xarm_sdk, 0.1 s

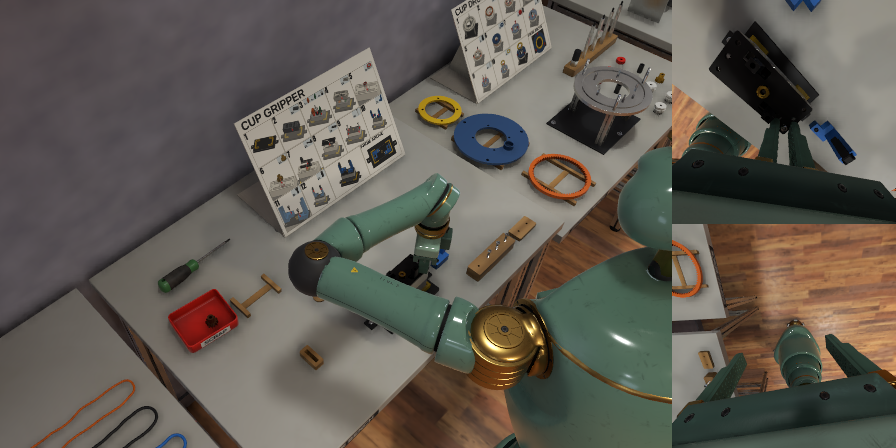R 330 -359 232, 0 0 -100, -77 -64 0, 110. L 409 211 98, 0 0 -100, 89 -46 0, 14. Base. Camera -324 598 1184, 62 -17 -76, -26 -97 0
right.set_servo_cartesian([329.9, -359.4, 232.5, 179.9, 0.2, -49.9])
right.set_gripper_position(850)
left.set_servo_cartesian([409.0, 210.5, 98.0, 179.9, -0.1, 62.8])
left.set_gripper_position(107)
base.move(0.0, 0.0, 0.0)

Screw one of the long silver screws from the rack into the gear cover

right.set_servo_cartesian([329.9, -359.6, 232.6, 179.9, 0.2, -49.9])
left.set_servo_cartesian([408.1, 209.7, 96.6, 180.0, -0.1, 87.8])
base.move(-0.1, 0.0, 0.0)
